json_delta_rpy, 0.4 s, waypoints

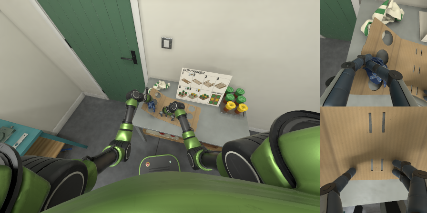R 490 -109 799, 0 -1 -100, -41 -91 1, 83, tips 0 -50 145, 12 50 146, -12 51 146. L 630 32 908, 51 -14 -85, -27 -96 -1, 0, tips 0 -9 140, 12 -12 151, -12 -36 146. Base. Head -6 60. Camera 96 -7 1685, 50 -5 -86, -10 -99 0

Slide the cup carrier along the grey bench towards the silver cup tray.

{"right": {"position": {"x": -0.8, "y": -1.5, "z": -10.9}, "rotation": {"roll": -0.3, "pitch": 0.4, "yaw": 0.0}, "grip": 0.68, "thumb": {"thumb_x": 0.0, "thumb_y": -3.6, "thumb_z": 0.8}, "index": {"index_x": 0.0, "index_y": -0.2, "index_z": 0.4}, "middle": {"middle_x": 0.0, "middle_y": -0.9, "middle_z": -0.1}}, "left": {"position": {"x": 40.6, "y": 9.8, "z": 5.6}, "rotation": {"roll": 0.0, "pitch": -0.1, "yaw": 0.1}, "thumb": {"thumb_x": 0.0, "thumb_y": -10.9, "thumb_z": -7.0}, "index": {"index_x": 0.0, "index_y": 31.2, "index_z": -16.1}, "middle": {"middle_x": 0.0, "middle_y": 9.3, "middle_z": -1.0}}, "base": {"forward": 0.1, "left": 0.1, "turn_left": 0.0}, "head": {"pan": -0.1, "tilt": -0.1}}
